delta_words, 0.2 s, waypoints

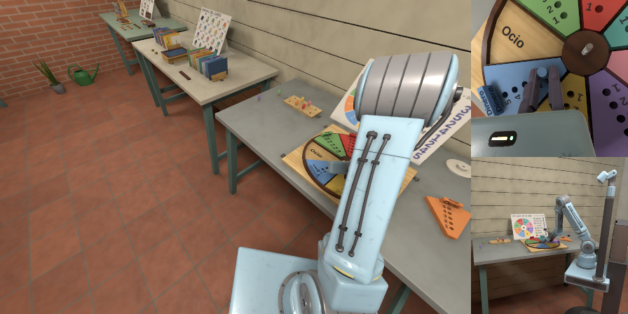R 407 548 432, 4 67 74, 100 0 -5, 14. Base. Camera 1448, 0 76 65, 100 0 0

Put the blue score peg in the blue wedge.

R down 1 close 14 B500500500
